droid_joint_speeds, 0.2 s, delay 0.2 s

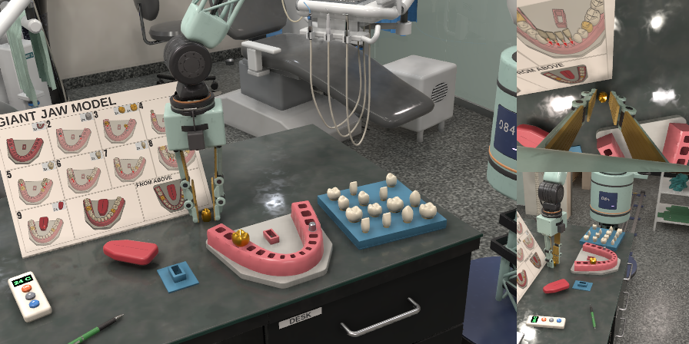R joints 8 58 88 0 35 101, 897 -123 29, 0 0 -100, -95 33 0, 34. Torso joints 155. Base. Camera 1235 996 689, -35 -83 -45, -91 42 -6

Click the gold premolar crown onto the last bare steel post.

[0.00, 0.00, 0.00, 0.00, 0.00, 0.00, 1.00, 0.000, 0.000, 0.000, 0.00]
